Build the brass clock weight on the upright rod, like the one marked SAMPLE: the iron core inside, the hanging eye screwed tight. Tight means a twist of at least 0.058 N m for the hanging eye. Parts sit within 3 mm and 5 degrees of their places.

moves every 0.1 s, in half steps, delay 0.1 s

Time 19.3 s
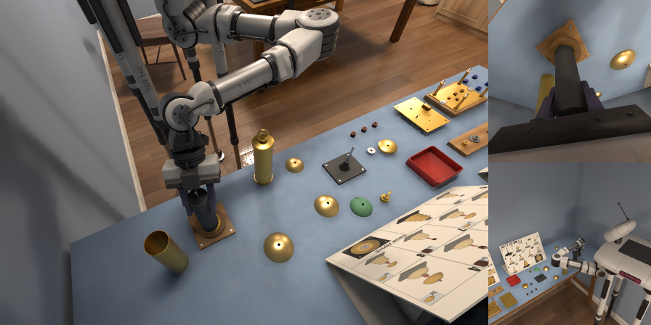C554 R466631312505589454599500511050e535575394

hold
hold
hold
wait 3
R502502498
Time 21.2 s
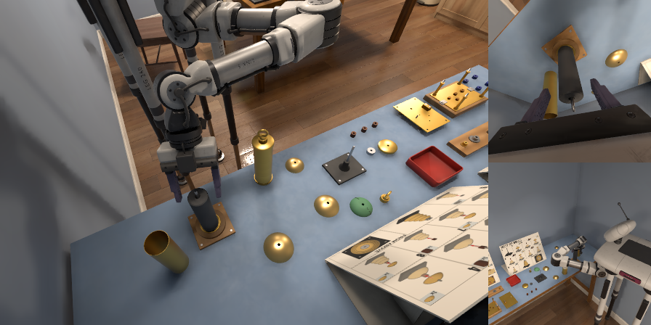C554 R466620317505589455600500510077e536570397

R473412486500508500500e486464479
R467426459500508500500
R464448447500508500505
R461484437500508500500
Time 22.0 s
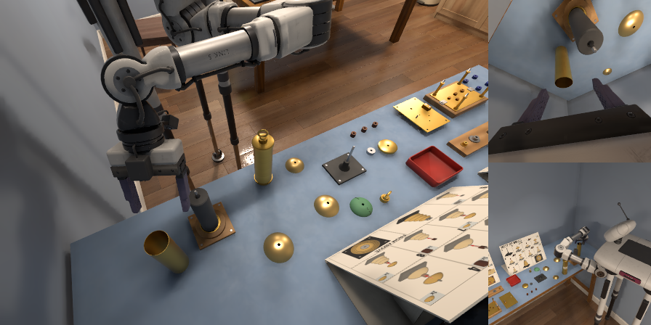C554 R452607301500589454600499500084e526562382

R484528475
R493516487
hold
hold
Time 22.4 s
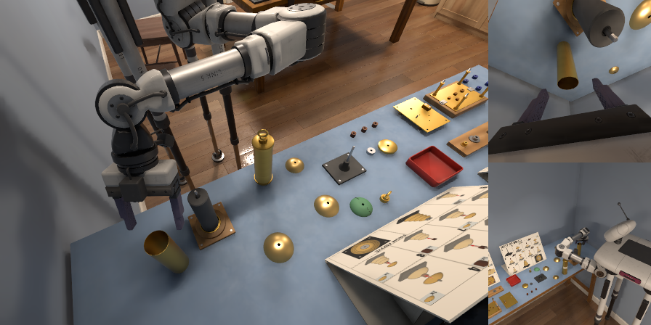C554 R449613296500589454600499498084e523565377

R500500500
hold
R500504500
R498512498
R496526496500500502496
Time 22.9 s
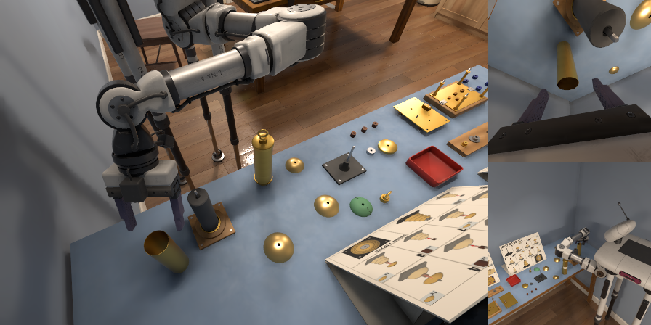C554 R449613296500589454600499498084e523565377

R493546489
R491558483500502500491e495536486
R494558477
R498552476500500500490
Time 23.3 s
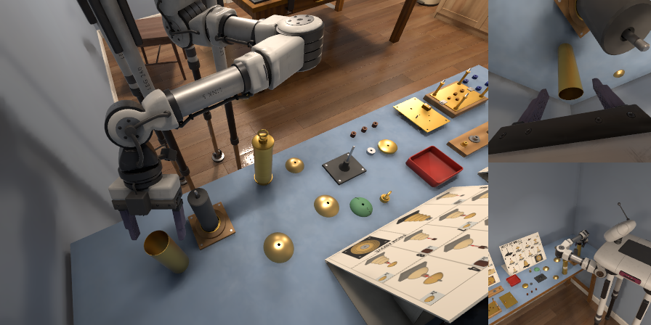C554 R448622294499589454600500498082e522570375

R502548476
R500546478
R502534480
R501524488
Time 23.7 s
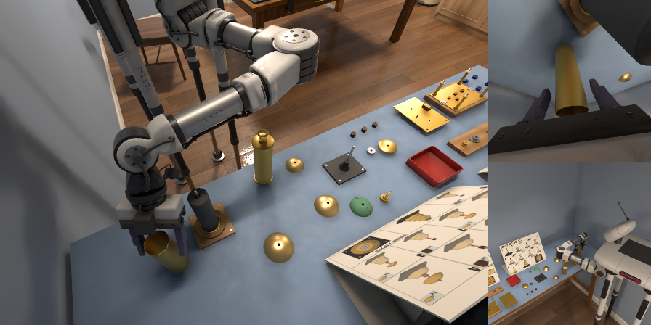C554 R448633289499589454600500498074e520576371

R500510494
R500504498500500500503
hold
hold
hold
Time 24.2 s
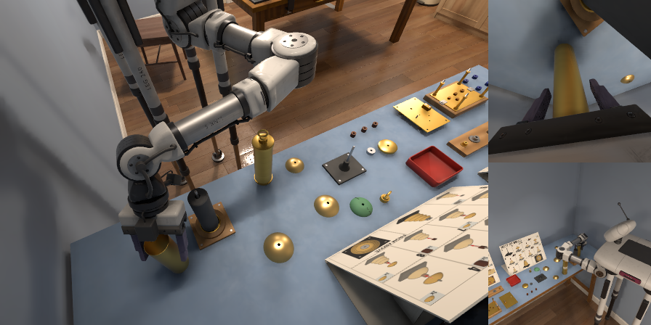C554 R448634288499589454600500498074e520577371

R500500500500500500496
hold
hold
R500500500500500500460
hold
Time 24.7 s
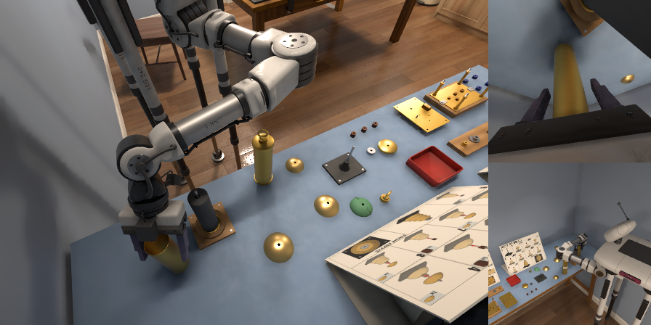C554 R448634288499589454600500498073e520577371

R500500500500500500460
R500500500500500500460
R500500500500500500490
R500500500500500500490
R500496500500500500490
R500488500
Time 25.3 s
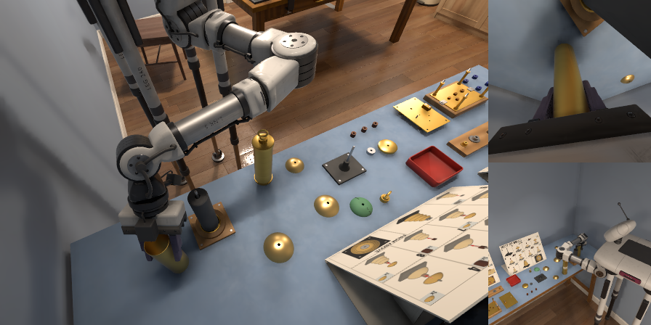C554 R448634288499589454600500498049e520577371

R500472500
R500448500
R500424502
R500402500500498500500e496458502
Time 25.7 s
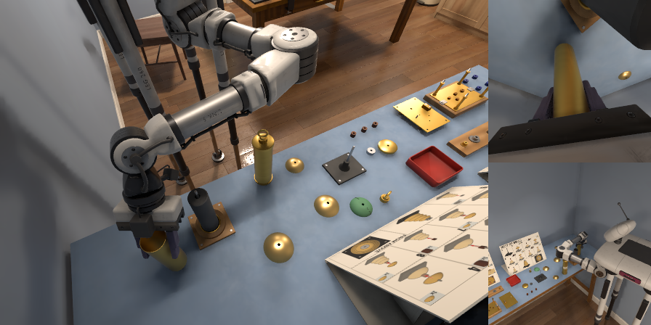C554 R448627288499589454600500498049e520574371

R502390500500494500500
R506388504500490500500
R513392515500488500500
R522396530500488500500
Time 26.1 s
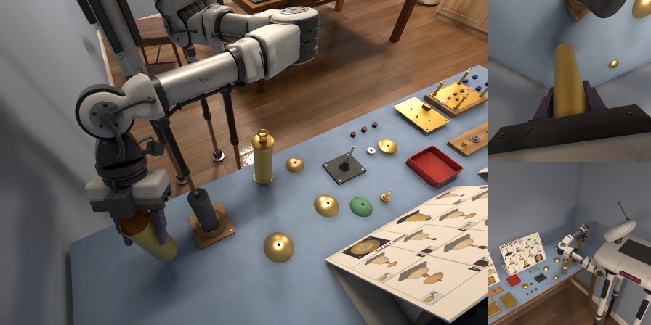C554 R449606288501589454600500503049e519564372

R529402540500490500500
R533416543500492498500
R529434536500494498500
R520458524500496500500
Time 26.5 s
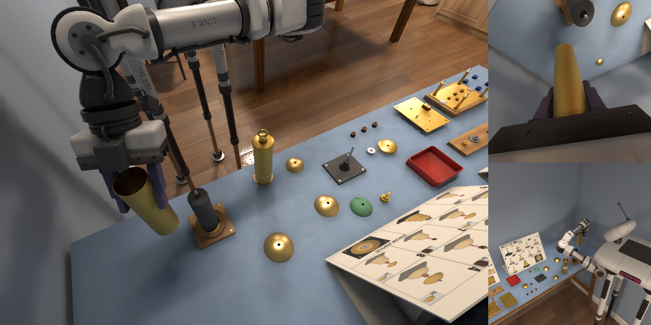C554 R455587296505589454600500509049e521554378

R511476515
R506490506500498500500
hold
R500498500
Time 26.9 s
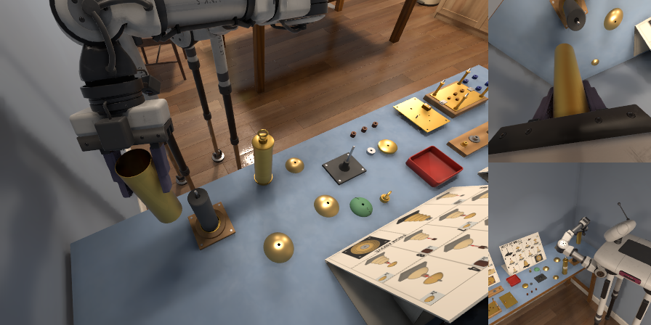C554 R457583299505589454599500511049e522551382

hold
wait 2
R505500508
R513500517
R526498534
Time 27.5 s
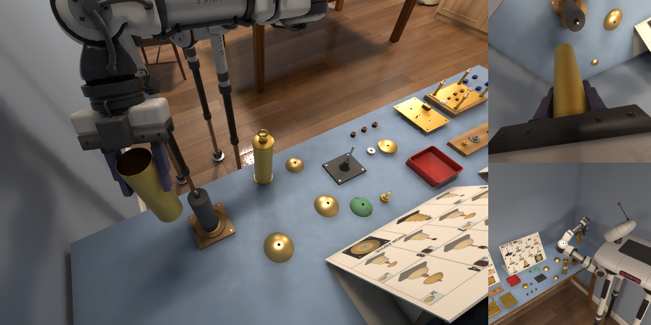C554 R457583300505589454599500511049e522551382

R535498545e533514543
R540500551
R537506547
R524522534
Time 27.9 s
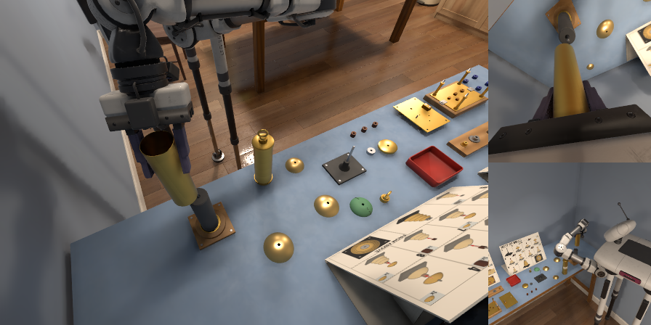C554 R464583308505588454599500511049e528553390

R509538517
R502542506
R502536502
R502528502
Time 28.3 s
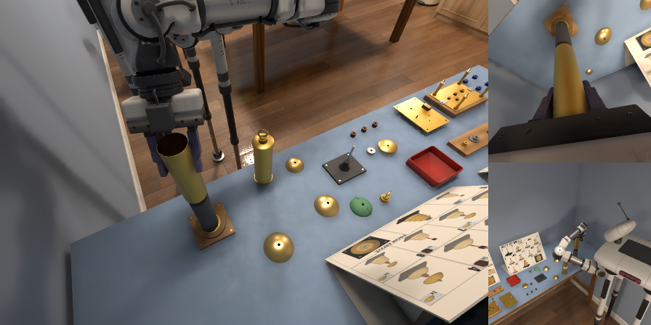C554 R466590311505589454599500511049e532556394

R502522500
R500518500
R500514500
R500508500
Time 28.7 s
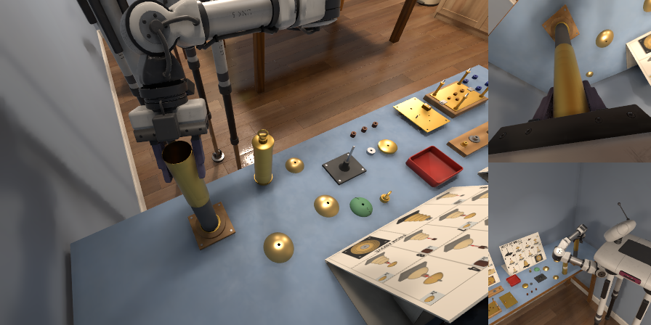C554 R466594312505589454599500511049e533558395

hold
hold
hold
R500506500
R500518500
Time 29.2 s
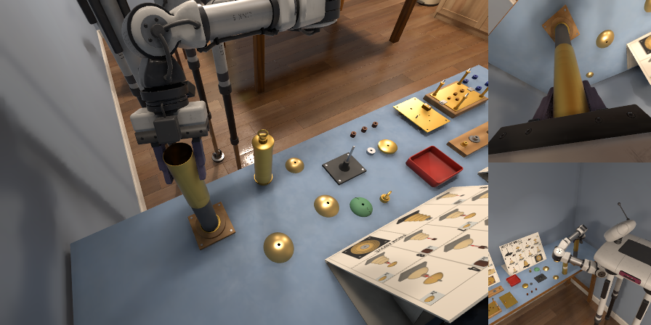C554 R466595311505589454599500511049e533559395

R500536500
R500552500
R500568500
R500578500e508542499
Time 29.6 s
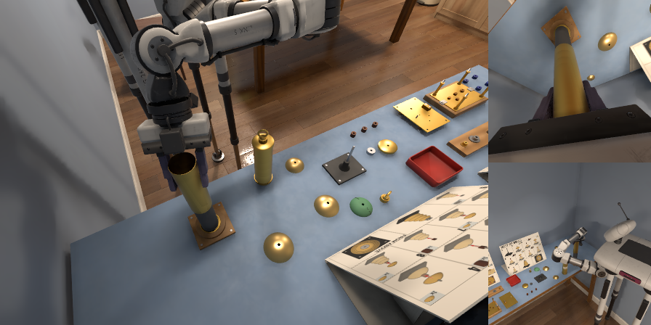C554 R466603311505589454599500511049e533562395

R500584502e508548499
R500584504
R500576504
R498562504
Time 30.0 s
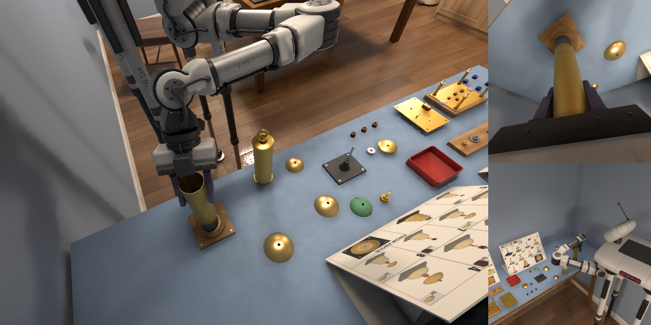C554 R467620312505589454599500511049e535570394

R498544502
R500526500
R500512500
hold
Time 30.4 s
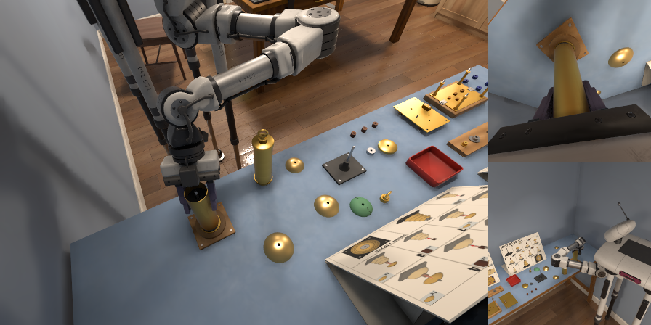C554 R466628312505589454599500511049e535575394

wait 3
R502500500
R502502498
R502504496
R502504498
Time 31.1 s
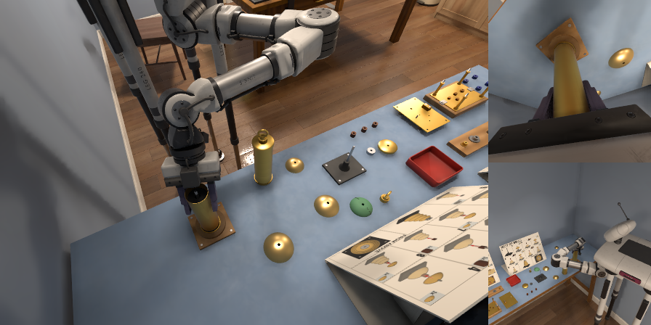C554 R467629312505589454599500511049e535575394

R502504500
R502504500
hold
R500504500
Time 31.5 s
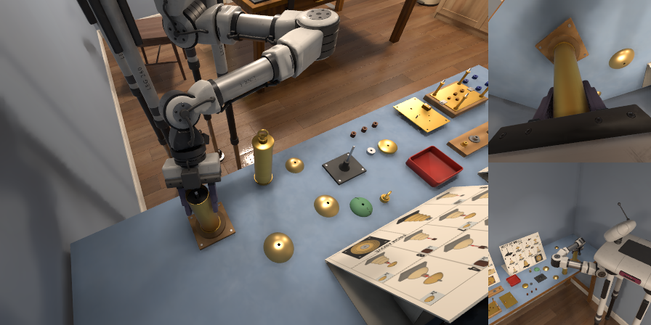C554 R467630311505589454599500511049e535576394

hold
R500504500
R500502500
R500504498
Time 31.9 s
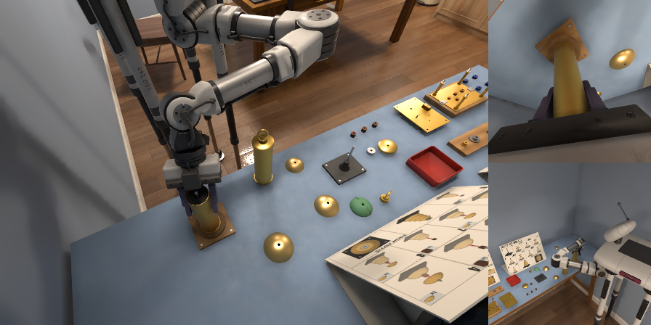C554 R467631312505589454599500511049e535576394

R500504498
R500504500
hold
hold
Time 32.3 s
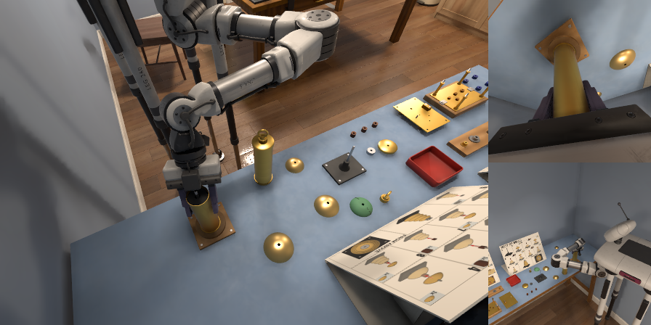C554 R467631311505588454599500511049e535576394

R500500500
hold
hold
hold
R500500500500500500524
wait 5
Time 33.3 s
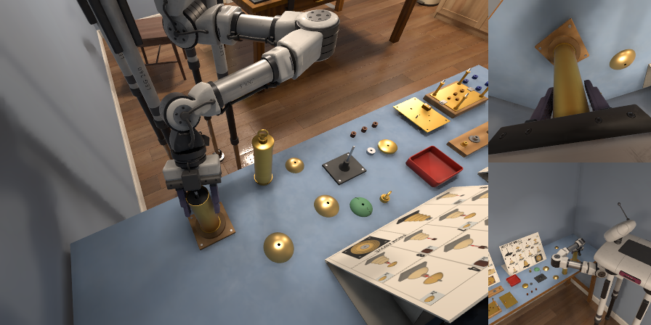C554 R467631311505589454599500511063e535576394

hold
hold
R500494504
R499484510500500500505
R498462520500498500500
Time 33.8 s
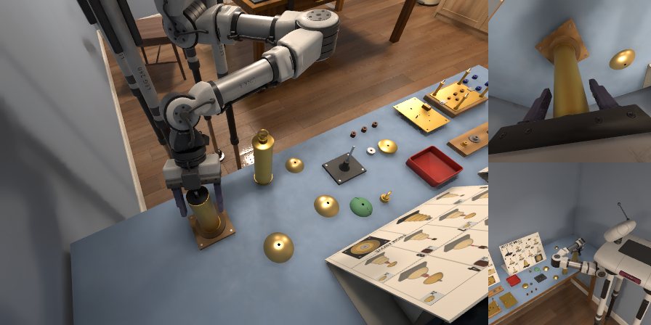C554 R467630312505589454599500511073e535576394

R496440530500494500508
R497422540500488500500
R503414546498482500510
R522416552498478500500e507454539
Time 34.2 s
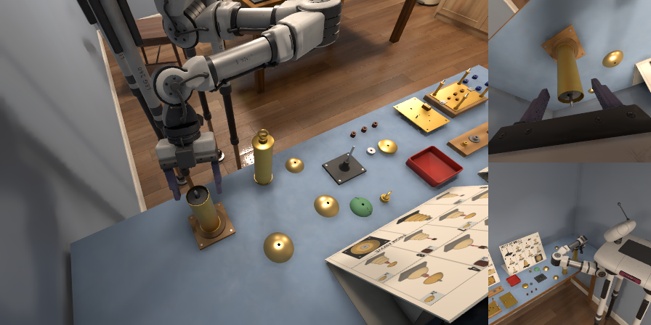C554 R466618318508588454599500517083e536570397

R546424556500476498500e514466555
R572436556500476498500
R588448553500478500500
R601462550500480500500
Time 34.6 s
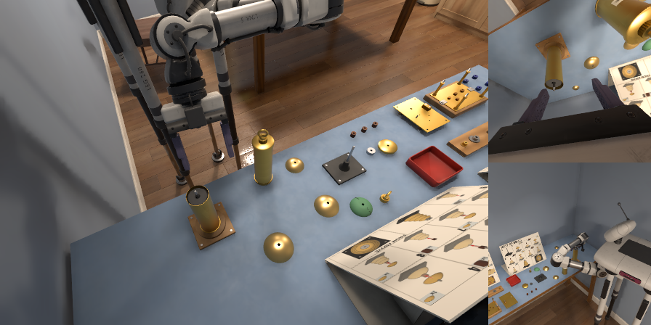C554 R476603329516588455595499532083e538562407

R605470546500482500500
R607476542500482498500
R607476542500480498500
R609480544500480498500e501518592
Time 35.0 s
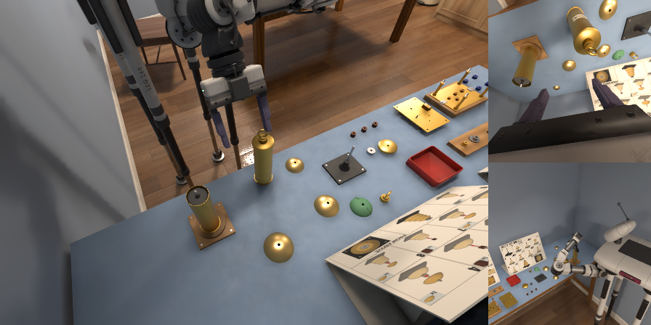C554 R497597338522588457590499544083e542563429

R611484545498480498500e495524586
R611492545498478498500
R609502544498478498500
R609512544500478500500
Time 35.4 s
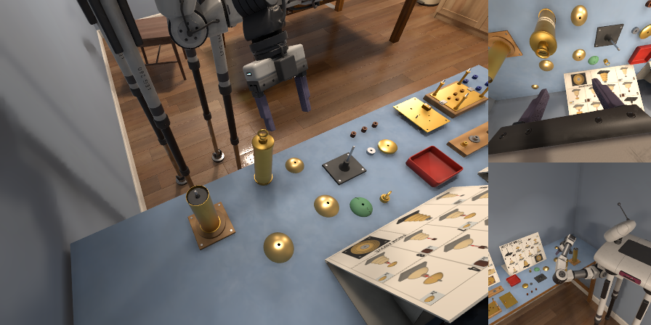C554 R519595347528587460583499556083e541567447

R607524544500478500505
R603532544500478498500
R599538546498478498500e484536555
R597542545498480498500e484542549
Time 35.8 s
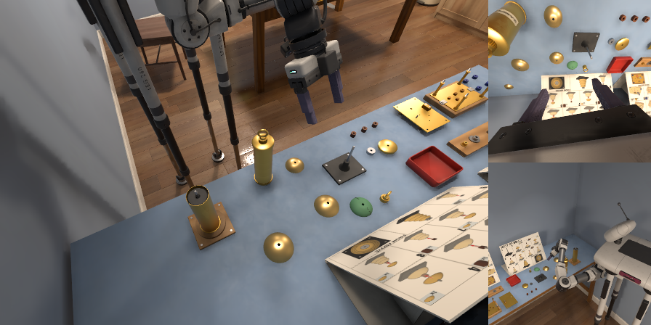C554 R540600356534587464573499568083e539572460

R595548543498480498500
R595554543500480498500
R595560543500480498500
R593560543498480498500
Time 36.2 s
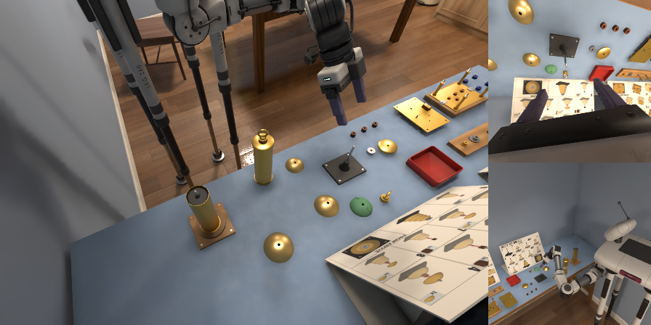C554 R559610364539586469563499577088e535580470

R591560543498480498500e486538525
R591562541500480500500e491540513
R591564537500480500500
R588566535498480498500
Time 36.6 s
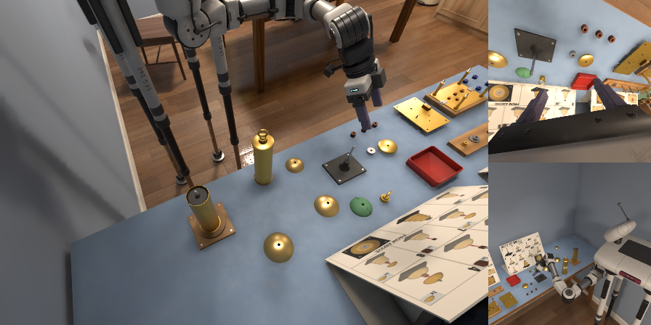C554 R578622372544586474552500585088e533588475

R580572532498478498500
R561572521498480498500
R539568509500484498500
R520554502500490498500
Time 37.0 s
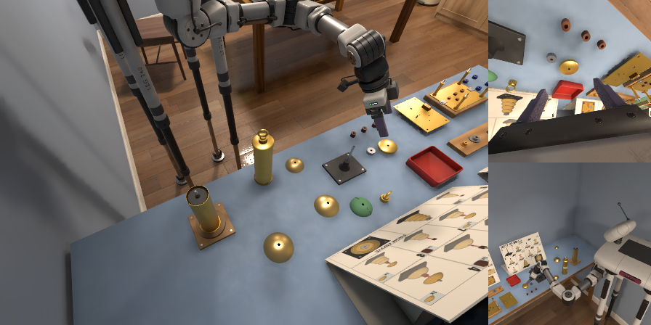C554 R592636378548585479540500592088e532594474

R510534499500494500500e498524494
R504516498
hold
R500500500
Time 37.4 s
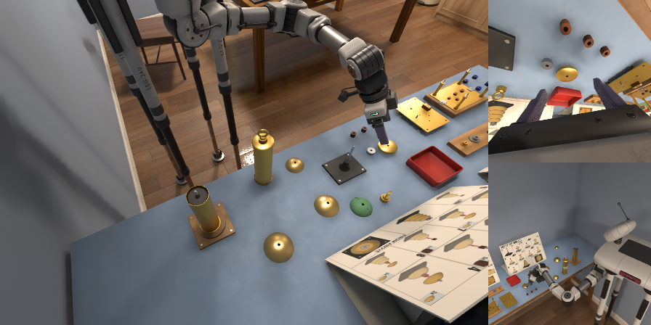C554 R594642378548585481536500593088e532599473

hold
hold
R504508496500500498503
R509520491500500498492
R513536485
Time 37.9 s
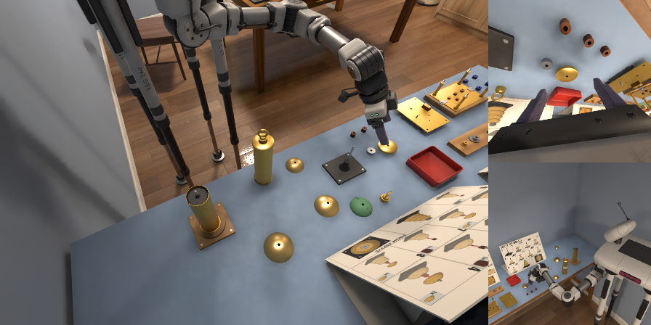C554 R595643377549585481536500593088e532599472

R519548483500500500489
R525550486
R525546488
R521534492
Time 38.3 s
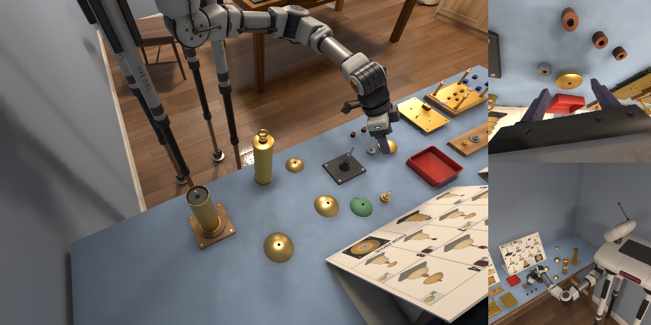C554 R599652374549585481536500593077e533602469

R513524493
R506512496
R504506500
hold
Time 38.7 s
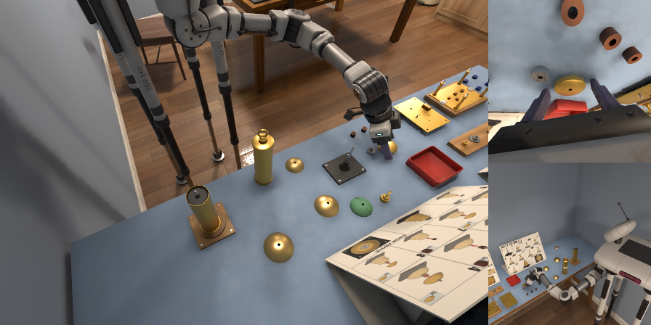C554 R601657373549585481536500593077e534604466

R500500500
hold
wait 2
R500500500500498500460
R500500500500498500460
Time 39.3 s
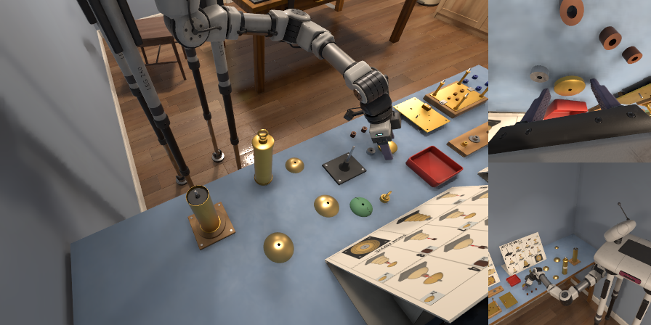C554 R602657373549585481536500593077e534604466

R500500500500500500460
hold
R500500500500500500460
R500500500500500500460
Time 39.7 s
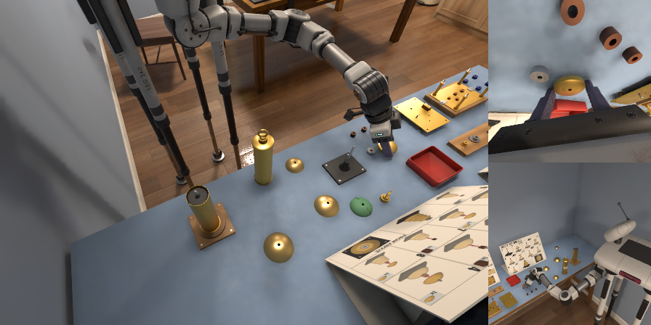C554 R602657373549585481536500593053e534604466

R500500500500500500490
R500500500500500500490
R500496500500500500490
R498486500
R498466500500502500500e502490504
R500446500500504500500
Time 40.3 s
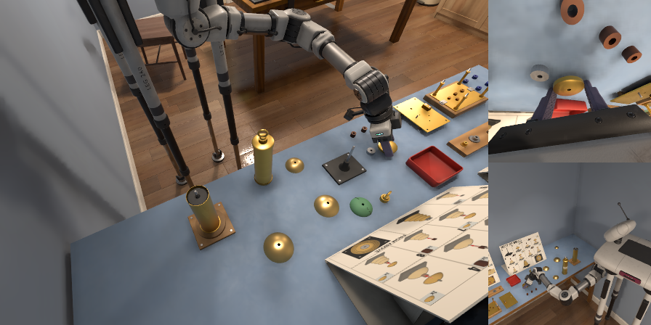C554 R601655373549585481536500593053e534603466

R500426498500510500500
R496412498500516500500
R481410491500520502500
R457416481500522502500e501466510
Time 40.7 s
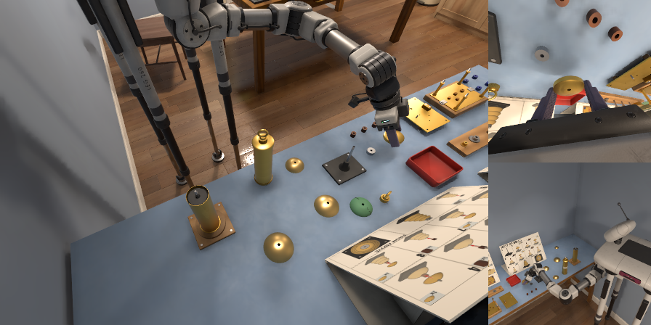C554 R601642373548585478542500591053e535597468

R432430467500524500500
R415448457500522500500
R405460453500520500500
R399466450500518500500
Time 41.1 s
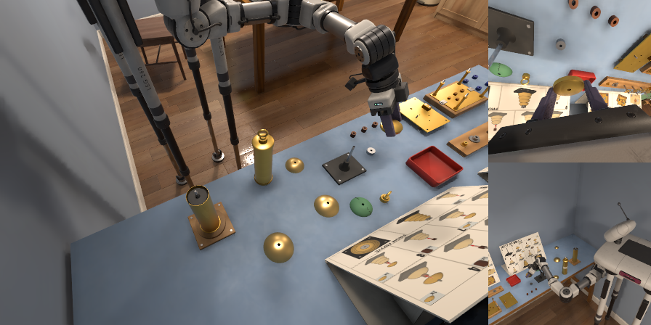C554 R589628367544585471555500583053e535591469

R397468450500520500500e507490486
R395468450500520502500
R393470452500520502500
R393474456500520500500
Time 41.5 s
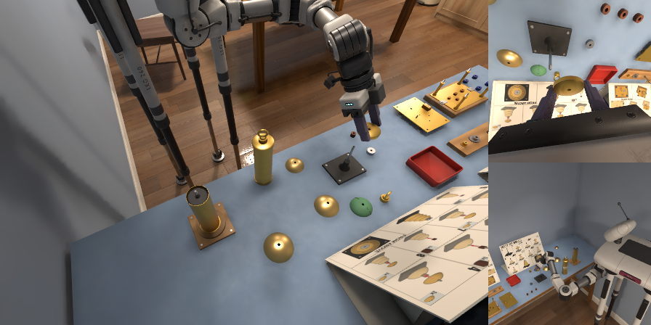C554 R569621358540585466566500575053e536588467

R395476456500522500500
R397474454500522500500e515486459
R397470452500520502500e518488451
R399470450500520502500
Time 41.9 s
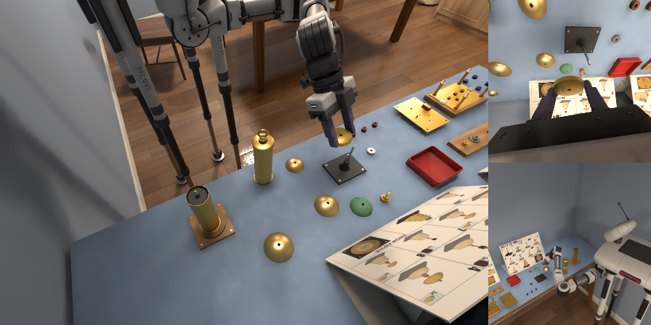C554 R548616349535585460576499565053e539584460

R401470452500520500500
R399472450500520500500
R397474450500520500500
R397472452500522502500e510480423
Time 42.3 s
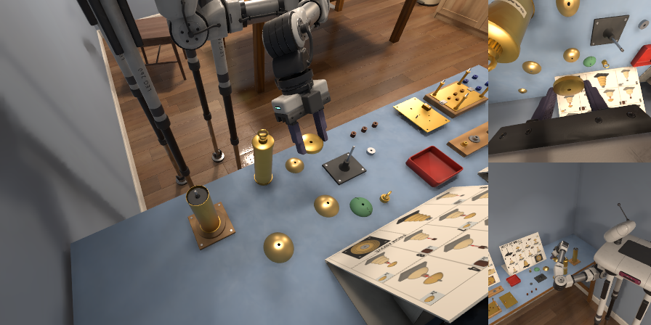C554 R528610339529585456584499554053e542579448

R397468454500522500500e506476418
R395468454498520500500e502472416
R395470456500520500500e497472410
R397470456500520502500
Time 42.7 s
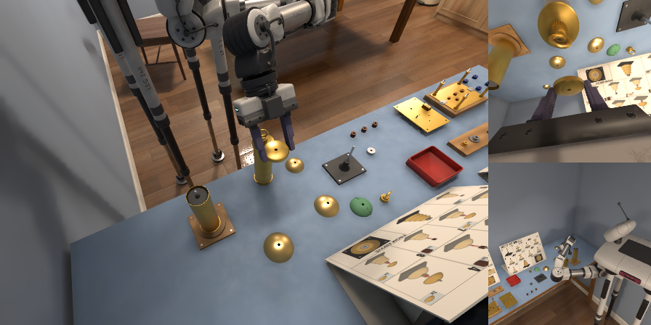C554 R507604330522585452591500542053e543574431

R397472456500520502500
R397476454500520500500
R397484452500520500500
R401494454498520500500
